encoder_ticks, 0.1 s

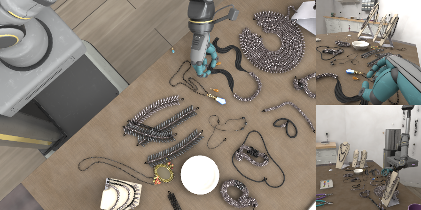R joints 25 53 -7 84 126 -70 4, 379 -380 41, 7 -65 -76, -98 -21 8, 3, tips 15 28 91, 15 51 92, 5 36 63. Torso joints 480. Camera 113 -455 974, 10 11 -99, 73 -68 0
2327,2657,1973,2999,3480,1256,2093,3,15,28,91,15,51,92,5,36,63,480

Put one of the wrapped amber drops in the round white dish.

2335,2663,1970,2996,3476,1265,2091,3,14,28,91,14,51,92,5,36,62,480
